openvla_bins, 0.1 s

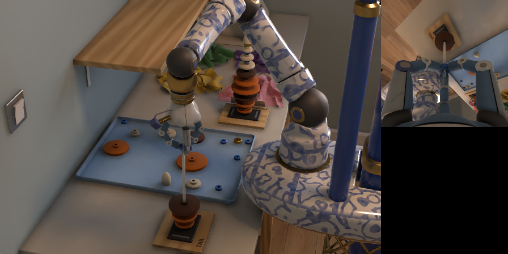R -18 57 1590, 1 85 53, -20 -52 83, 16, tips 0 -17 132, 14 8 132, -13 7 131. Base. Camera 1184, -1 -84 -54

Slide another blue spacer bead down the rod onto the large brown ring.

128 130 129 128 128 128 3 128 128 128 128 128 128 128 128 128 128 128 128
